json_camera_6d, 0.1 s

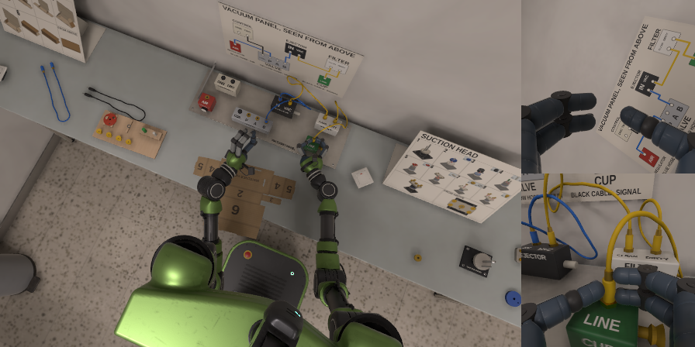R 217 -146 1449, 13 -95 28, 99 11 -9, 8, tips 0 -12 127, 12 13 130, -12 13 130. L -29 -142 1177, 47 -82 -34, 44 -11 89, 23, tips 0 20 130, 12 -20 131, -12 -19 131. Base. Camera 1438, 0 -23 -97
{"right": {"position": [0.217, -0.146, 1.449], "rotation": [-0.059, -0.292, -0.955, 0.990, 0.109, -0.095], "gripper": 0.008, "thumb": [0.000, -0.012, 0.127], "index": [0.012, 0.013, 0.130], "middle": [-0.012, 0.013, 0.130]}, "left": {"position": [-0.029, -0.142, 1.177], "rotation": [0.765, 0.566, -0.308, 0.441, -0.112, 0.890], "gripper": 0.023, "thumb": [0.000, 0.020, 0.130], "index": [0.012, -0.020, 0.131], "middle": [-0.012, -0.019, 0.131]}, "base": [0.000, 0.000, 0.000]}

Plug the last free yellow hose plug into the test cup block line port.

{"right": {"position": [0.217, -0.145, 1.451], "rotation": [-0.059, -0.292, -0.955, 0.990, 0.109, -0.094], "gripper": 0.015, "thumb": [0.000, -0.016, 0.127], "index": [0.012, 0.017, 0.130], "middle": [-0.012, 0.017, 0.130]}, "left": {"position": [-0.029, -0.142, 1.177], "rotation": [0.764, 0.567, -0.308, 0.442, -0.112, 0.890], "gripper": 0.023, "thumb": [0.000, 0.021, 0.130], "index": [0.012, -0.020, 0.131], "middle": [-0.012, -0.020, 0.130]}, "base": [0.000, 0.000, 0.000]}
